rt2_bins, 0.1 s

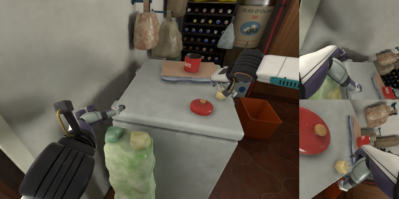R 509 -557 48, 5 -55 -83, 100 8 0, 53, tips 15 -1 122, 16 96 121, 6 37 87, -8 31 78, -19 33 71. L 494 -62 127, 57 -80 -17, -73 -59 34, 93, tips 15 10 122, 21 -103 119, 4 -105 123, -13 -106 119, -28 -101 98. Camera 148 -37 394, 73 -34 -59, -43 -90 0

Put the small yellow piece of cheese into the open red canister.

0 129 127 124 128 128 128 148 128 131 128 128 125 128 128 128 128 128 128 128 128 128 128 128 128 128 128 128 128 0 128 128 128 128 128 128 128 128 128 128 128 128 128 128 128
